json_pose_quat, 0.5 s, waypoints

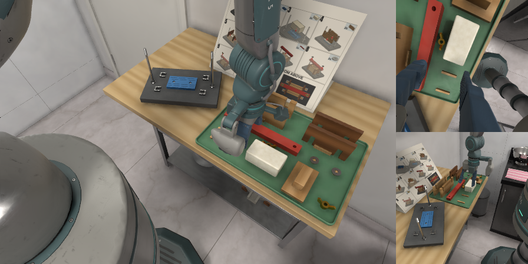R 410 -220 888, 0 1 -100, -99 14 0, 70. Camera 47 -293 1412, 53 29 -80, 43 -90 -5
{"arm": {"position": [0.410, -0.220, 0.888], "rotation": [0.003, -0.657, 0.754, 0.003], "gripper": 0.070}}

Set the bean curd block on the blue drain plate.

{"arm": {"position": [0.394, -0.281, 0.857], "rotation": [-0.001, -0.625, 0.781, 0.001]}}
